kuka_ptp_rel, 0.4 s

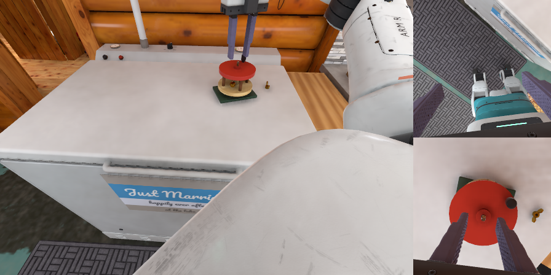R joints 124 58 -118 51 -78 103 14, 486 -568 158, 0 0 -100, -41 -91 0, 46. L joints 153 8 -110 59 -32 115 -128, 367 65 411, 0 0 -100, 0 -100 0, 128. Torso joints 401. Base. Head -45 47. Camera 126 -56 398, 48 -48 -73, -71 -71 0

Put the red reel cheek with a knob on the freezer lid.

R: PTP_REL {A1 -2.54, A2 3.30, A3 -0.02, A4 4.83, A5 -0.49, A6 -3.82, A7 1.78}
L: PTP_REL {A1 0.03, A2 0.10, A3 0.00, A4 0.11, A5 0.00, A6 -0.03, A7 0.01}
